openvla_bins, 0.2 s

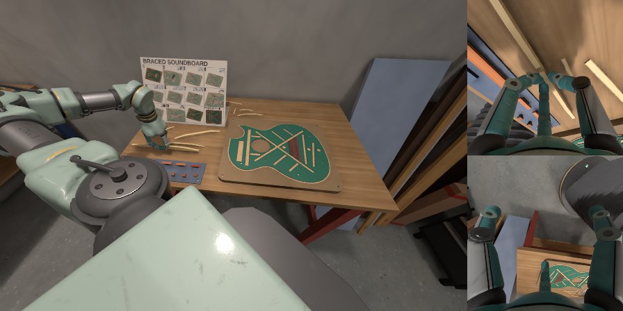R 431 254 192, 0 64 77, -91 -32 27, 142, tips 0 -82 147, 71 41 147, -71 41 147. L -310 -42 690, 0 64 77, 10 -76 64, 5, tips 0 13 147, 7 -6 146, -7 -6 145. Base. Head 45 50. Camera 531, 0 -64 -77

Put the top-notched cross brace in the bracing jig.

128 128 128 128 128 128 255 128 128 128 128 128 128 128 128 128 127 122 121 128 128 128 0 128 128 128 128 129 127 127 128 128 128 128 128 128 128
